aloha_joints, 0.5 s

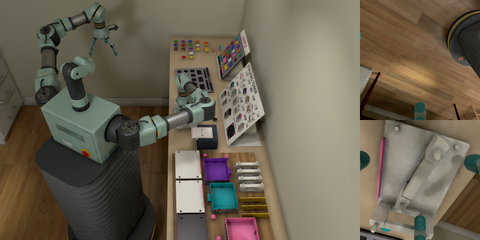R joints 87 36 -100 92 -127 97 95, 542 -221 78, 3 -8 -100, -37 93 -9, 120, tips 0 -73 147, 57 33 146, -56 33 147. L joints 111 44 -99 75 -120 124 -101, 561 329 308, 0 0 -100, 0 -100 0, 142, tips 0 82 147, 71 -41 147, -71 -41 147. Torso joints 351. Base. Camera -588 -769 1391, 60 31 -74, 48 -88 2
[1.943, 0.761, -1.725, 1.314, -2.090, 2.158, -1.770, 1.00, 0.000, 0.082, 0.147, 0.071, -0.041, 0.147, -0.071, -0.041, 0.147, 1.522, 0.636, -1.749, 1.597, -2.209, 1.693, 1.663, 0.84, 0.000, -0.073, 0.147, 0.057, 0.033, 0.146, -0.056, 0.033, 0.147, 0.351, 0.000, 0.000, 0.000]

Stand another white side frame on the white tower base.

[1.943, 0.761, -1.725, 1.314, -2.090, 2.158, -1.770, 1.00, 0.000, 0.082, 0.147, 0.071, -0.041, 0.147, -0.071, -0.041, 0.147, 1.500, 0.633, -1.750, 1.590, -2.219, 1.676, 1.672, 0.57, 0.000, -0.055, 0.146, 0.037, 0.021, 0.147, -0.038, 0.021, 0.147, 0.351, 0.000, 0.000, 0.000]
